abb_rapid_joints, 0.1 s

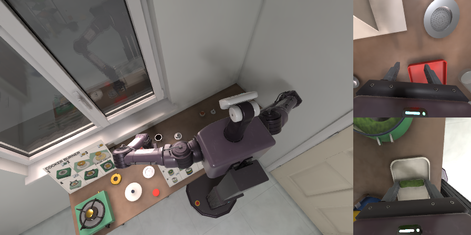R joints 55 63 -123 113 -31 -35 26, 218 -265 804, 0 0 -100, -99 -15 0, 70. L joints 72 71 -121 94 -42 -9 106, 349 409 841, 0 0 -100, 9 100 0, 66. Torso joints 880. Base. Camera -168 274 2118, 51 -10 -85, -33 -94 -8
T_ROB_R: MoveAbsJ [55.4,63.4,-122.5,112.7,-30.6,-34.7,25.5], vmax, fine, tool0;
T_ROB_R: g_MoveTo 70.5;
T_ROB_L: MoveAbsJ [72.4,70.6,-121.3,94.3,-42.4,-8.8,106.2], vmax, fine, tool0;
T_ROB_L: g_MoveTo 65.6;
Set_torso [879.9];
Set_base [0.0,0.0,0.0];

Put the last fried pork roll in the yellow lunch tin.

T_ROB_R: MoveAbsJ [55.6,63.5,-122.4,112.7,-31.0,-34.6,25.7], vmax, fine, tool0;
T_ROB_R: g_MoveTo 69.0;
Set_base [-0.2,0.0,0.0];
